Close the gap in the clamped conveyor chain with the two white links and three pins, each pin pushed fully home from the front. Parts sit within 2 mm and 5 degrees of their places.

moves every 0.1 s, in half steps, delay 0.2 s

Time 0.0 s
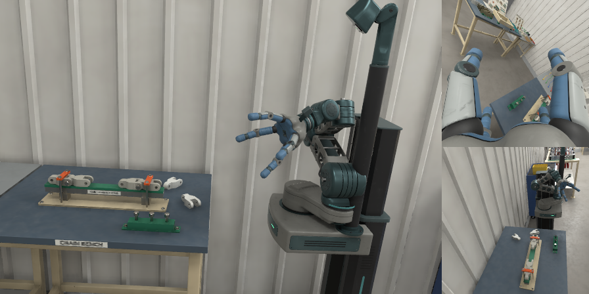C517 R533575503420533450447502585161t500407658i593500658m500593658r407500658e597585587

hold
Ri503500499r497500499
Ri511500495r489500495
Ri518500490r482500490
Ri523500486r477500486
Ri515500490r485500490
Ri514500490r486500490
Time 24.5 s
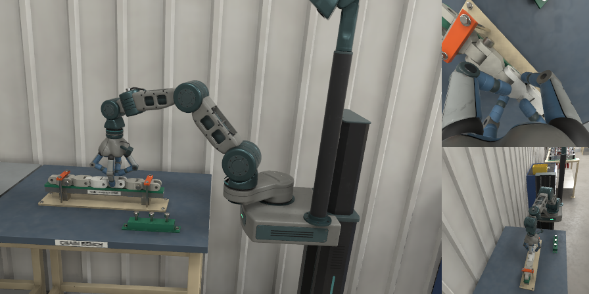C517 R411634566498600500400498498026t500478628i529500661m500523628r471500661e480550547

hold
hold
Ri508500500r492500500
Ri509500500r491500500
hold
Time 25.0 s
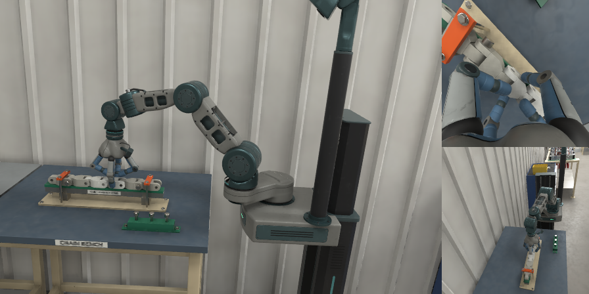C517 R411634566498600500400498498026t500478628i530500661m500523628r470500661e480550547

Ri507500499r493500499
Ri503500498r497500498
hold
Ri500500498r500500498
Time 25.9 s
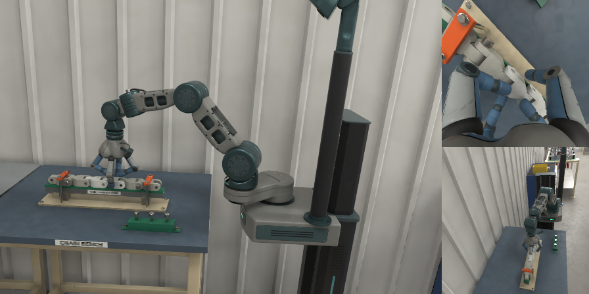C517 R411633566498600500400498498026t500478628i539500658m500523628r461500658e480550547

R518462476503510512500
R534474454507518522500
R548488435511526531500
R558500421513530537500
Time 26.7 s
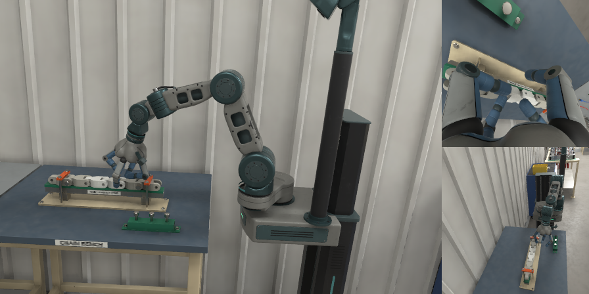C517 R426627545465592517411462524026t500478628i539500658m500523628r461500658e513537525

R560526420514532539500
R556536422514532539500
R548544427514530536500
R532550447512522528500
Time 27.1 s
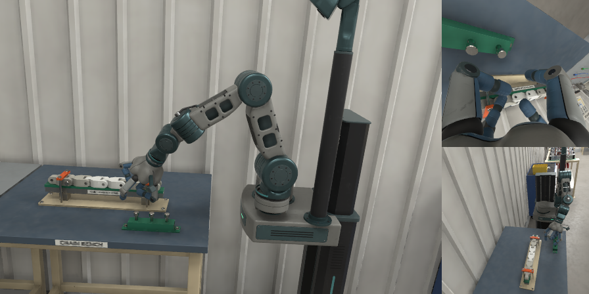C517 R437632530447577535432437537026t500478628i539500658m500523628r461500658e527537512

R515550468507514517500
R503546491503506508500e477534469
R499536498e483526485
R499520503
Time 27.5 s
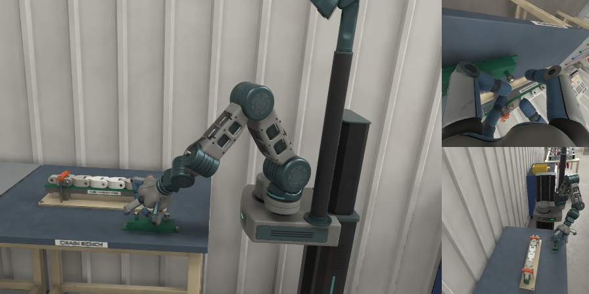C517 R441641523441567545447426541026t500478628i539500658m500523628r461500658e523545501

hold
hold
R500500500
hold
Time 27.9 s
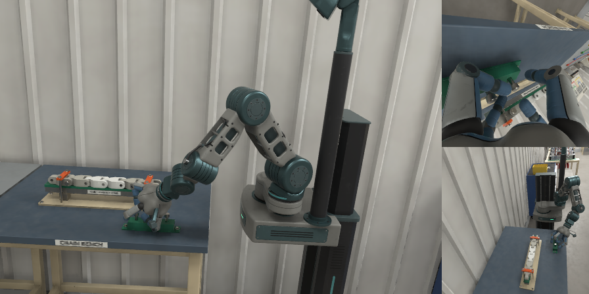C517 R441644523441567545447426540026t500478628i539500658m500523628r461500658e522546500

Ri494500502r506500502
Ri493500502r507500502
Ri492500501r508500501
Ri490500499r510500499
Ri488500498r512500498
Ri488500497r512500498
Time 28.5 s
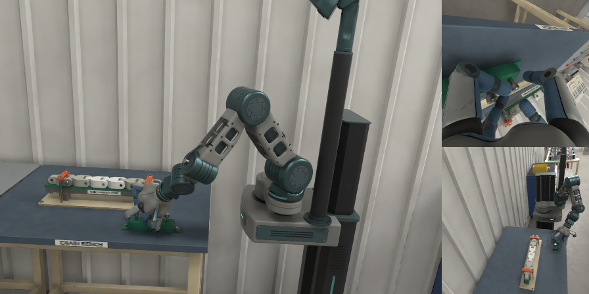C517 R441644523441567545447426540026t500478628i530500659m500523628r470500659e522546500

Ri489500497r511500497
Ri489500497r512500496
Ri489500497r512500496
Ri489500496r511500496
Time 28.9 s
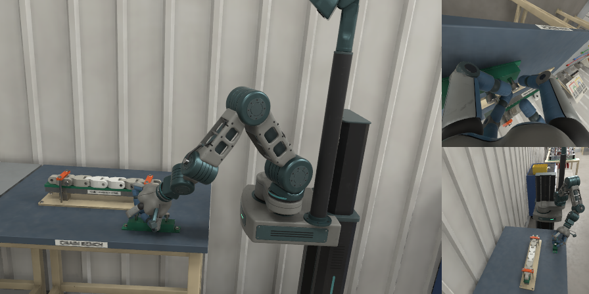C517 R441644523441567545447426540026t500478628i518500656m500523628r482500656e522546500

R500500500i488500495r512500495
hold
hold
R500480500
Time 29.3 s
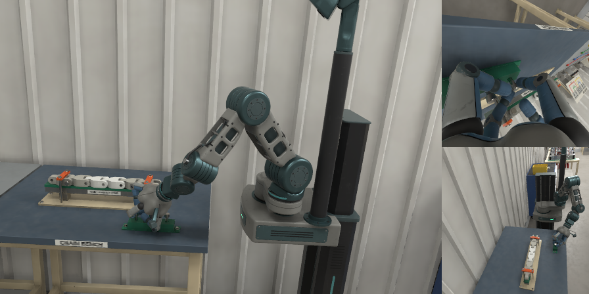C517 R441644523441567545447426540026t500478628i516500656m500523628r485500656e522546500

R500460500
R497444502505496497500
R494442506509490489500
R486444514519480478500
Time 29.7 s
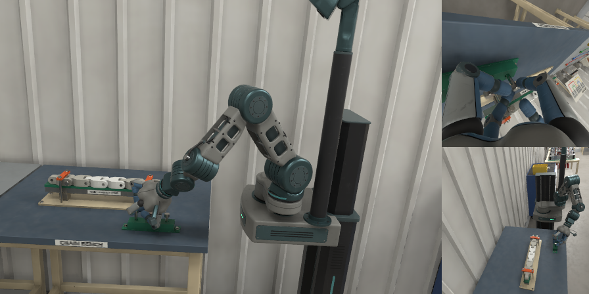C517 R441639523441567545446426540026t500478628i515500657m500523628r485500657e525543502

R478452522528470467500
R474462522536462460500
R472470523538460456500
R473476525538458456500
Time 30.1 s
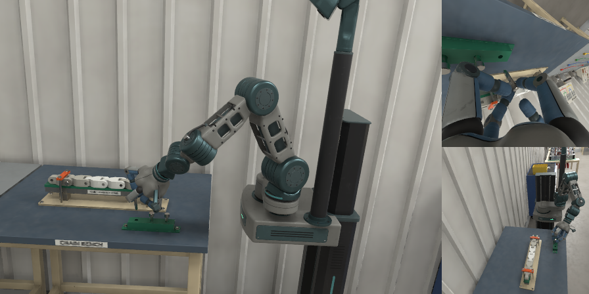C517 R438628526445570546428433518026t500478628i515500657m500523628r485500657e526539506

R473484525538458456500
R472492523539458457500
R472498523539458457500
R472504523541458456500
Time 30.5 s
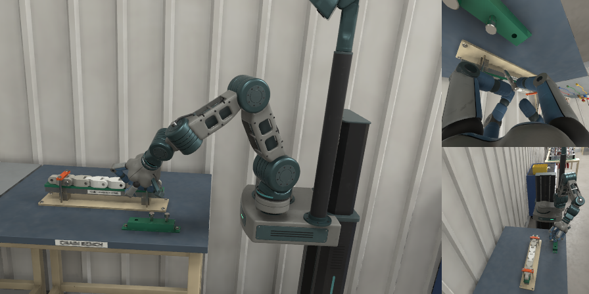C517 R433624531454573550411459478026t500478628i516500657m500523628r485500657e518540508

R475510524540460455500
R474518522538460456500
R474522522538458456500
R475528524539458457500
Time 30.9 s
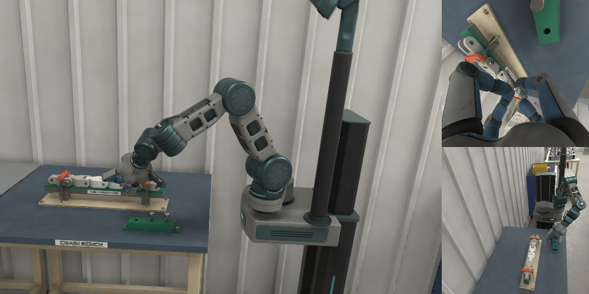C517 R428625536461571558416498446026t500478628i516500657m500523628r485500657e508543506

R475532524539458457500
R476536521536460460500
R477536520532464462500
R485530517526472471500
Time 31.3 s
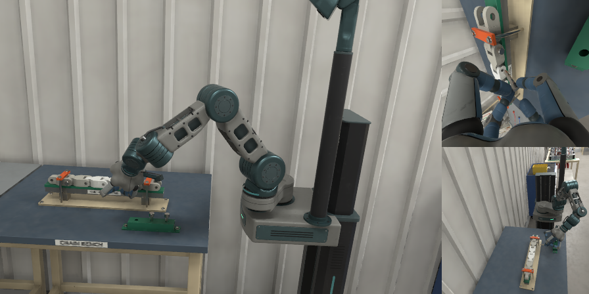C517 R422631541464566566441539429026t500478628i516500657m500523628r485500657e497549505

R488520510518480481500
R496510505509490492500
hold
R500500500
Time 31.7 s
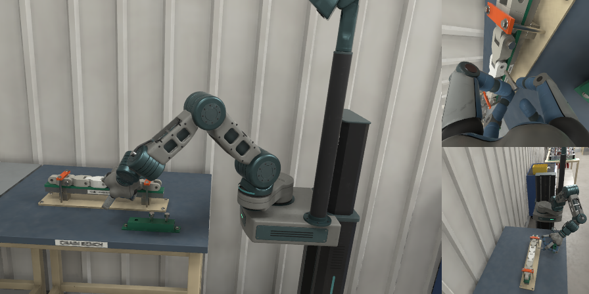C517 R419636544464562570464560429026t500478628i516500657m500523628r485500657e491553504

hold
hold
R501500509500502500500
R500500519501504502500e501504504
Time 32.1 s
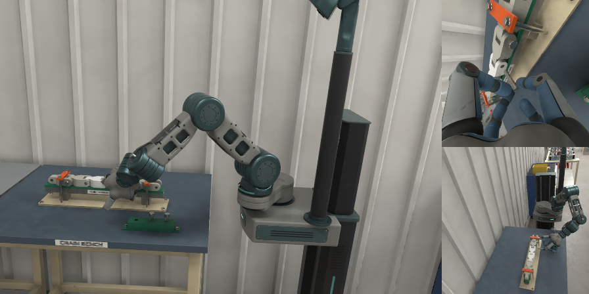C517 R419636544464561570464560429026t500478628i516500657m500523628r485500657e491553504

R500500522e500500507
R500498519e501496509
R500498522e501494512
R499500524e499496513
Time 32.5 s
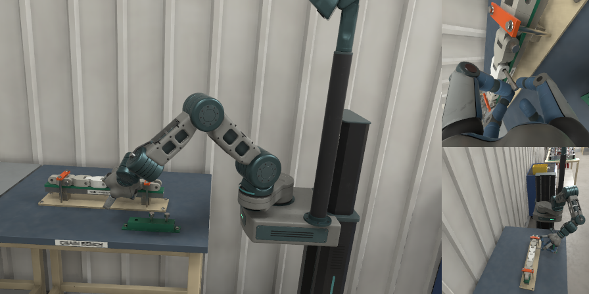C517 R419636548464561571462560429026t500478628i516500657m500523628r485500657e491553505

R499500524e500494514
R500500526e500494514
R500500526
R500500522
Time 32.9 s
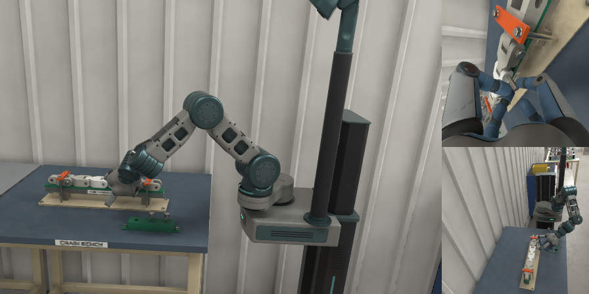C517 R419636553465561571462560429026t500478628i516500657m500523628r485500657e491552508

hold
R501500504
hold
hold
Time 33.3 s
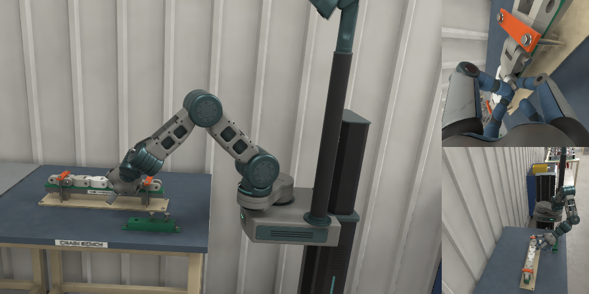C517 R419636556465561571462560430026t500478628i516500657m500523628r485500657e490552510

hold
Ri507500500r493500500
R500498500
hold
Ri507500499r493500499
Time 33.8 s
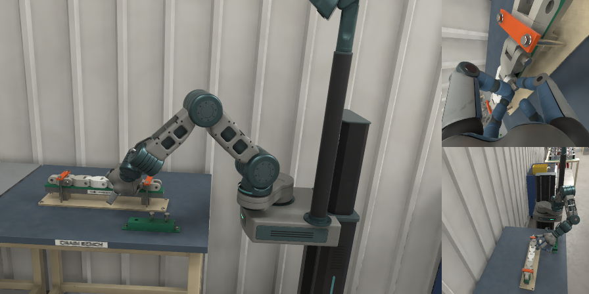C517 R419636556465561571462560430026t500478628i518500656m500523628r483500656e490552510

Ri506500500r494500500
Ri504500501r496500501
hold
hold
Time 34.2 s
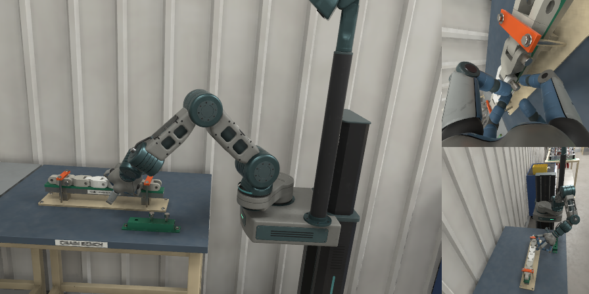C517 R419636556465561571462560430026t500478628i526500656m500523628r475500656e491552510

hold
R497498485
R491496472
R481490472
R470486484
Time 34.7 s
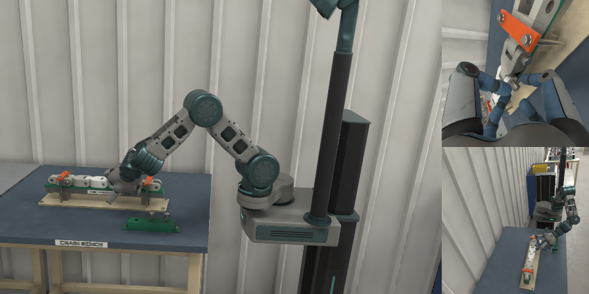C517 R419636554464561571462560429026t500478628i527500657m500523628r474500657e490552508

R470486498
R477488505
R488492510
R496498512
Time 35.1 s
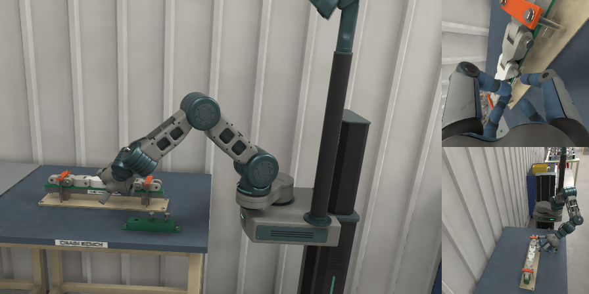C517 R413633551465561571462560430026t500478628i527500657m500523628r474500657e488554508

R498500516
R500500514
R501500509
R501500504
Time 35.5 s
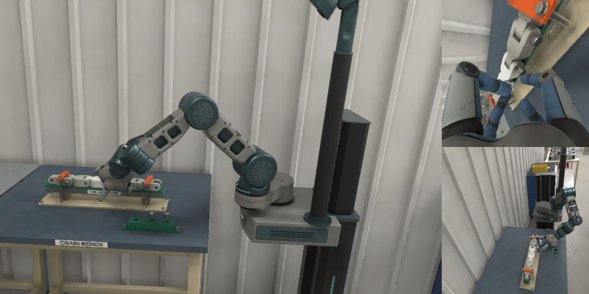C517 R412633554465561571462560430026t500478628i527500657m500523628r474500657e487553510

hold
hold
Ri500500501
R501498497498500501500
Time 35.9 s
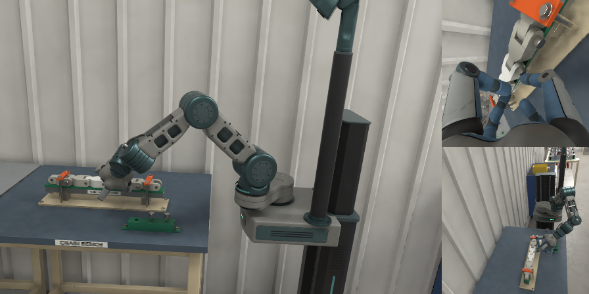C517 R412633554465561571462560430026t500478628i526500657m500523628r474500657e487553510

R504490485497502502500
R512482468492506506500
R530480454482516517500
R547484452470526527500i500500499
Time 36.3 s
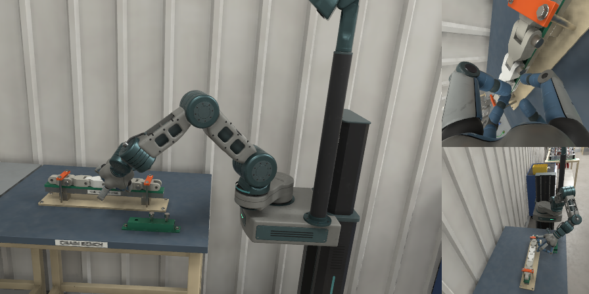C517 R414631550465563569458556428026t500478628i526500658m500523628r474500657e489552509

R559490456463530534500
R564494462459534536500
R567500467458536538500
R567502470455536537500
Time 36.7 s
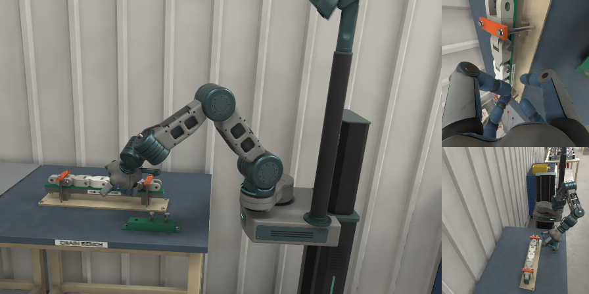C517 R426629541462571560432523430026t500478628i526500657m500523628r474500657e503544508

R566502473455534537500
R566502473457534536500
R566504473458536538500
R566504473458536538500
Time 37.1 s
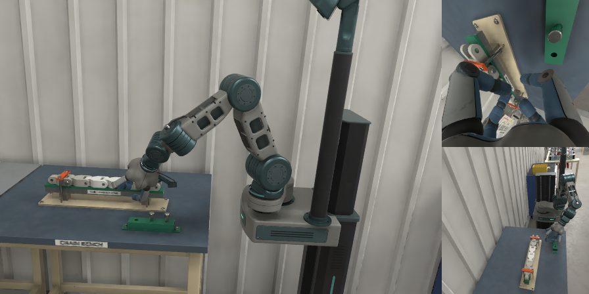C517 R438630536456576548417487445026t500478628i526500657m500523628r474500657e520537511

R567504475457534536500
R567506475455534537500
R566508473456536539500e582494501
R566512473458536538500e576502495
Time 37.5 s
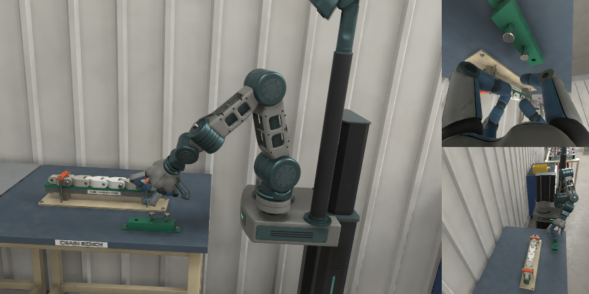C517 R453631529444575535417447481026t500478628i526500657m500523628r474500657e538534514

R564520474458534535500e562508495
R557528477460532534500e543512493
R539540483470524527500e513518487
R522546490482516517500e490524481
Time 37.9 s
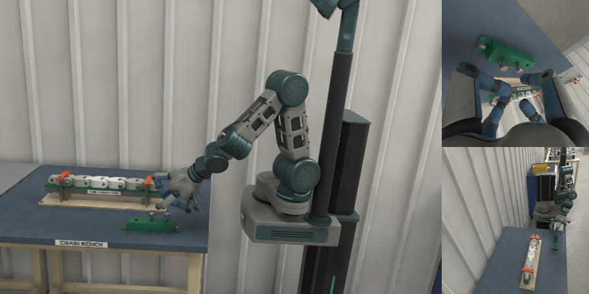C517 R465636524433569529433428518026t500478628i526500657m500523628r474500657e551535513

R503544498493508507500e477524484
R497536502497502502500
R497520502
hold
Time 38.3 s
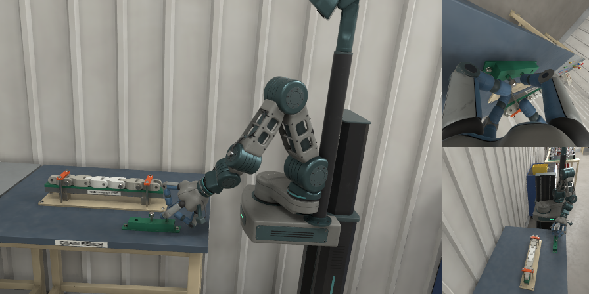C517 R466644523431567528438426525026t500478628i526500657m500523628r474500657e547540509

hold
Ri493500501r507500501
Ri491500499r509500499
Ri490500498r510500498
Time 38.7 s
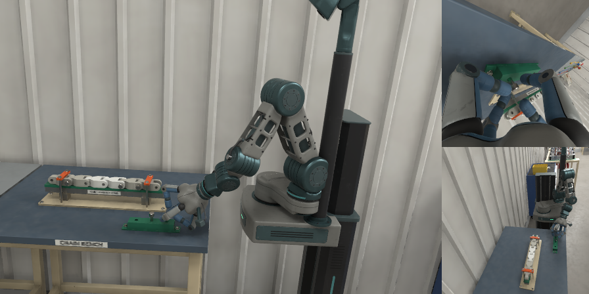C517 R466644523431567528438426525026t500478628i524500658m500523628r476500658e546540509

Ri488500496r512500496
Ri488500496r512500496
Ri488500495r512500495
Ri487500494r513500494
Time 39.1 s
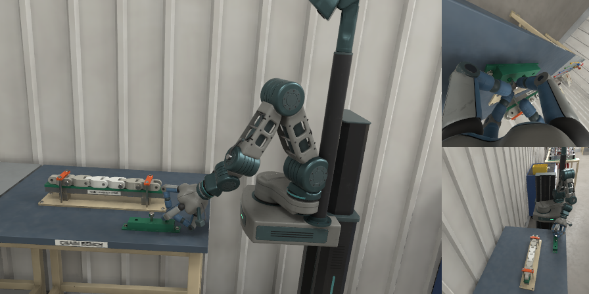C517 R466644523431567528438426525026t500478628i516500656m500523628r484500656e546540509

hold
hold
R500480500
R498458501
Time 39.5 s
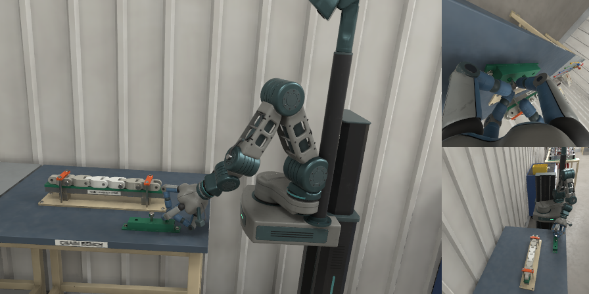C517 R466644523431567528438426525026t500478628i515500657m500523628r485500656e546540509

R492446503503498498500
R482448505510494493500
R454458511522484483500
R428472519533476473500
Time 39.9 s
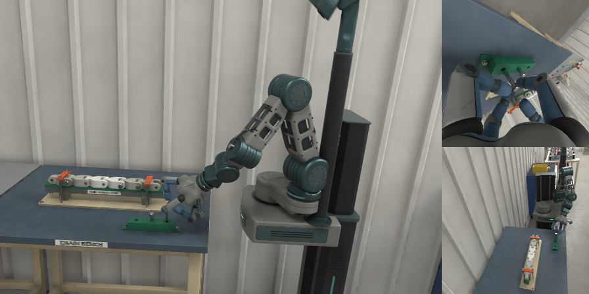C517 R464633524433568529435427519026t500478628i515500657m500523628r485500656e552536513

R412486522539472469500e433514489
R407496523543470467500e418524485
R412502522543468467500
R407508523543468467500
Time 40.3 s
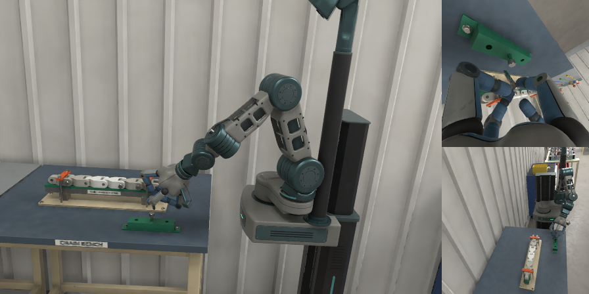C517 R449631528441572536421440490026t500478628i515500657m500523628r485500656e540538511

R407508523544468469500
R409508522544468469500
R409508522546468467500
R409510522544468466500
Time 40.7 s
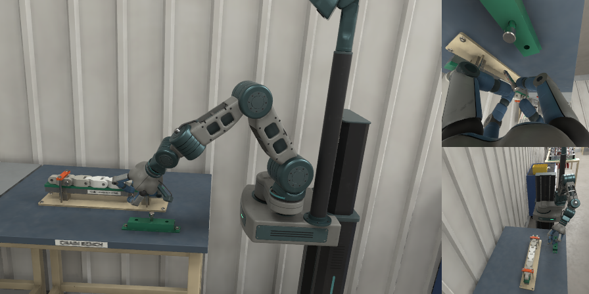C517 R430632533449573546416469457026t500478628i515500657m500523628r485500656e519545507

R409510522543468467500
R410508524544468469500
R410510524544466469500
R409510522544468469500
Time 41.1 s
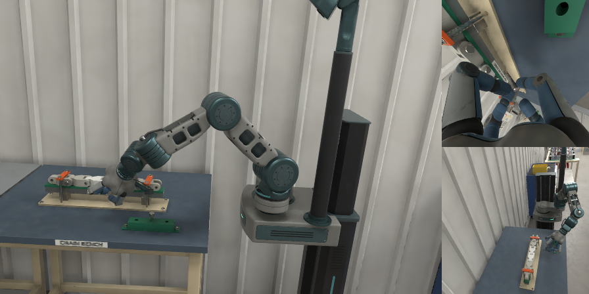C517 R411634538455568558425506434026t500478628i516500657m500523628r485500656e498555504

R413510521542468470500
R420508520541472471500
R439506516531478477500
R457506512522484486500
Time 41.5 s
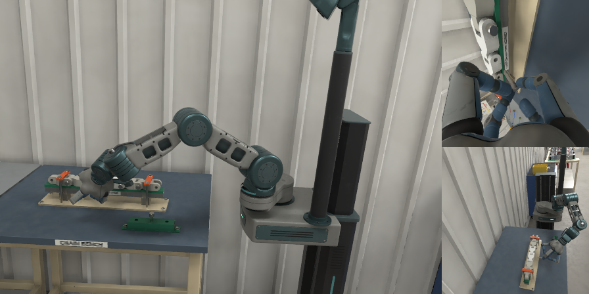C517 R393636542457560567446543427026t500478628i516500657m500523628r485500656e480568504

R480502506513490494500
R494500502
hold
hold
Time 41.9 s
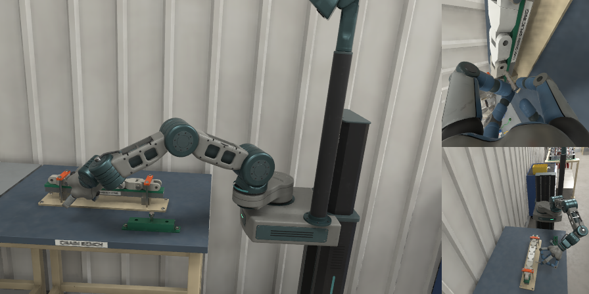C517 R388637544456556570455554429026t500478628i516500657m500523628r485500656e475573504

R499500510e499502503
R499500517e504500507
R500500522
R500498519
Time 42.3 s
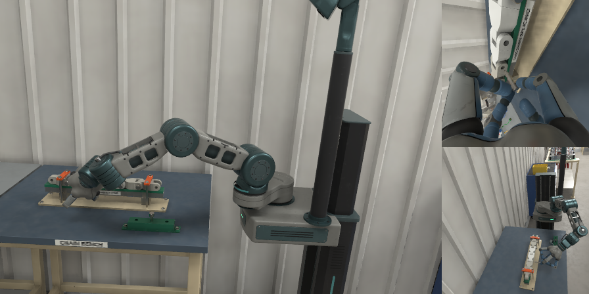C517 R388637546455556570455554429026t500478628i516500657m500523628r485500656e475573505

R500500522
R501500523
R500498526
R501500523499500498500
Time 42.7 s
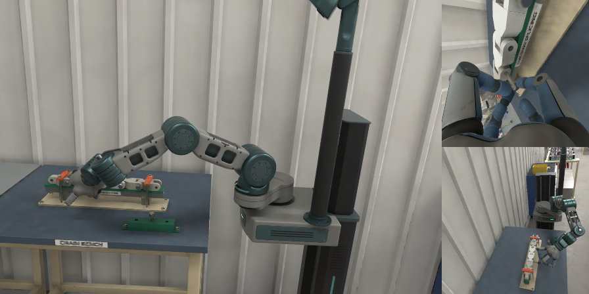C517 R388637550455556570455554429026t500478628i516500657m500523628r485500656e475571507

R499500524
R500500522
R500498514
hold
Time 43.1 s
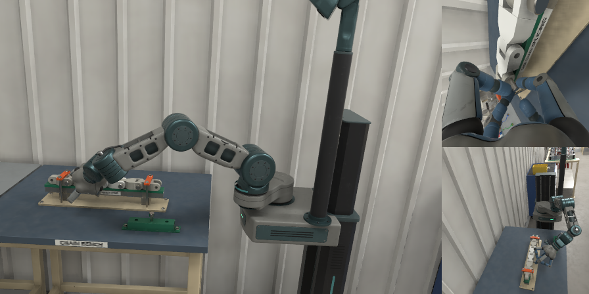C517 R388637555456556570455554428026t500478628i516500657m500523628r485500656e475570510

R500500500
hold
hold
Ri507500500r493500500
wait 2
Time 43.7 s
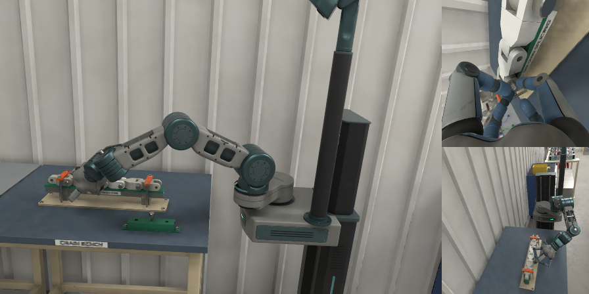C517 R388637556456556570455554428026t500478628i516500657m500523628r484500656e475570510

Ri507500499r493500499
Ri506500500r494500501
Ri504500501
hold
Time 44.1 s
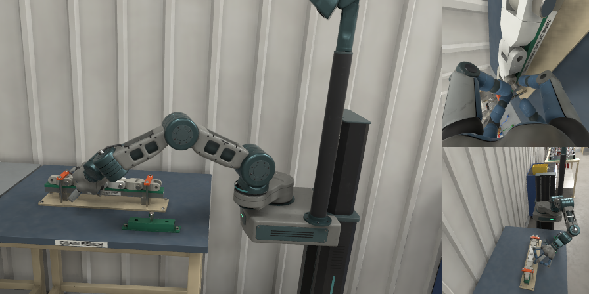C517 R388637556456556570455554428026t500478628i524500656m500523628r477500656e475570510

hold
hold
R497498485
R493494471
R481486472
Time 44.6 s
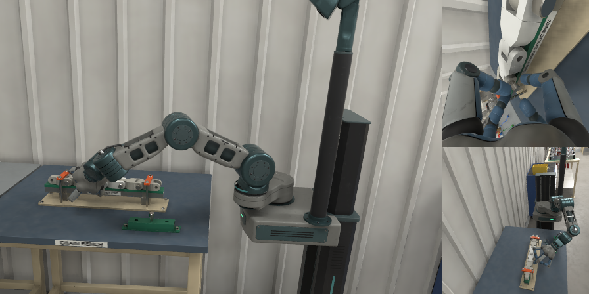C517 R387637555456556570455554428026t500478628i527500657m500523628r474500657e475570510

R473478484
R473480499
R480484506
R491492511
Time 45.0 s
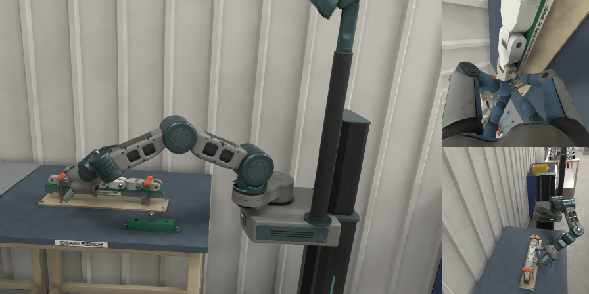C517 R383633551456556570455554428026t500478628i527500657m500523628r474500657e472573509

R496498515
R498500516
R500500514
hold
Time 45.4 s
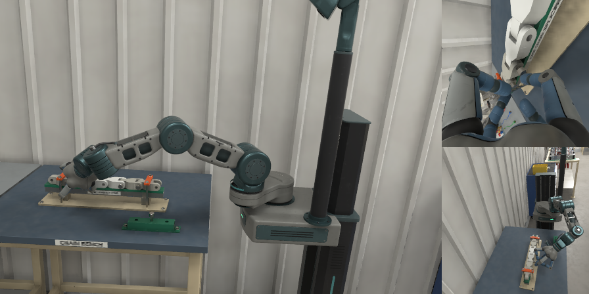C517 R381632553456556570455554428026t500478628i527500657m500523628r474500657e471572511

hold
R506488487498504504500i500500501
R517480467493508507500
R539480450481516518500
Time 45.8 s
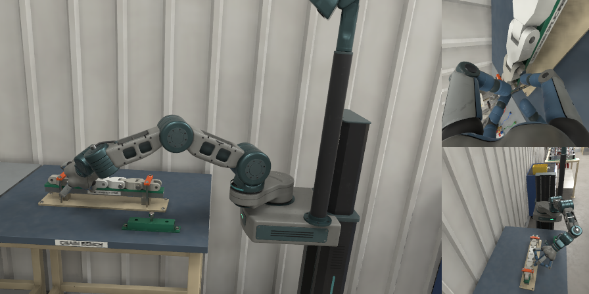C517 R382631554456556570454553429026t500478628i526500657m500523628r474500657e471572510

R563484451470524527500e563460472
R579490457462530533500
R587496461458534535500i500500499
R586502467458536535500
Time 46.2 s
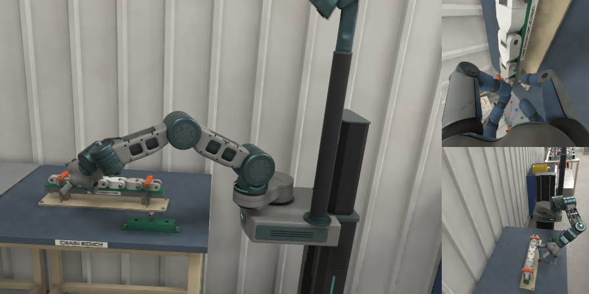C517 R393628544456562565436529429026t500478628i526500658m500523628r474500657e483564505

R586504470457536536500
R587504471457534536500
R588502473457534536500
R586504474457536536500
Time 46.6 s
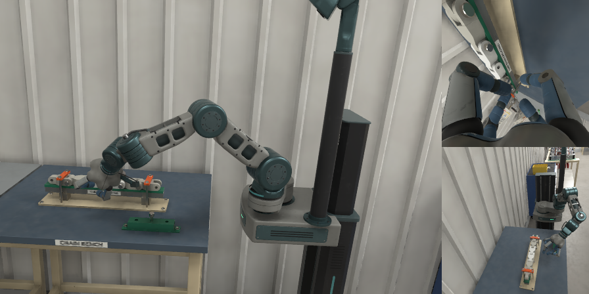C517 R409629537454568557419495442026t500478628i526500657m500523628r474500657e501554505

R585504473457536536500
R585504473458536535500e591472507
R588504473458536535500e591478507
R588508473457536536500
